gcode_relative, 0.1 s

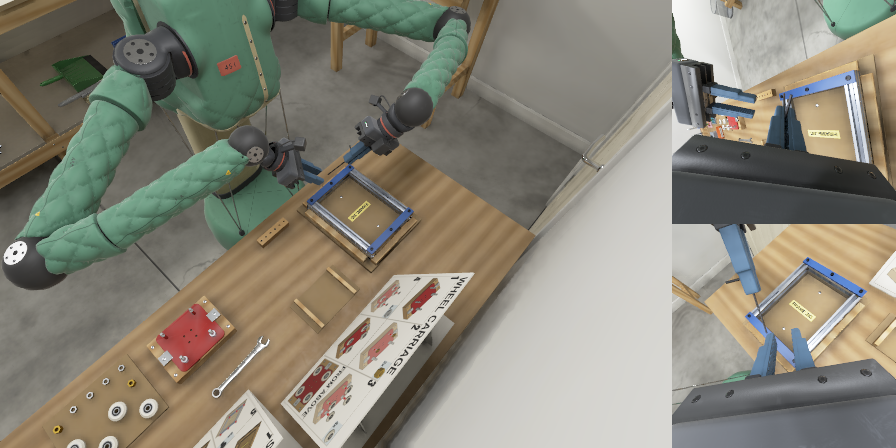R 586 -129 165, 41 58 -70, 81 -58 0, 22. L 614 -34 173, -40 -58 -71, 41 58 -70, 2. Base. Camera 1018 -549 974, -32 37 -87, 74 67 2

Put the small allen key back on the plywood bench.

T1 G91 G1 X-3.8 Y9.9 Z-0.3
T2 G91 G1 X0.0 Y0.0 Z0.0 A0.0 B0.0 C0.0 S0.0
